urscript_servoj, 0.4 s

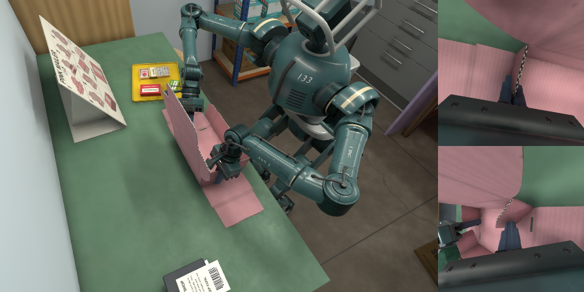R joints 96 60 -106 124 -105 33 -113, 453 -104 47, 41 61 -68, 21 -79 -58, 0. L joints 90 36 -92 111 75 -83 71, 461 107 17, 25 -2 -97, -8 -100 0, 2. Torso joints 259. Base. Camera 767 487 823, -38 -49 -79, -84 54 7
servoj([1.6708, 1.0412, -1.8519, 2.1622, -1.8280, 0.5740, -1.9797]) # right
rq_move(255) # right
servoj([1.5631, 0.6300, -1.6140, 1.9325, 1.3129, -1.4435, 1.2409]) # left
rq_move(249) # left
set_torso([0.259])
set_base([0.000, 0.000, 0.0000])

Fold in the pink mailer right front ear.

servoj([1.6941, 1.2333, -1.8476, 2.1936, -1.4346, 0.6603, -2.2965]) # right
servoj([1.5529, 0.6275, -1.6218, 1.9276, 1.3050, -1.4350, 1.2424]) # left
rq_move(254) # left
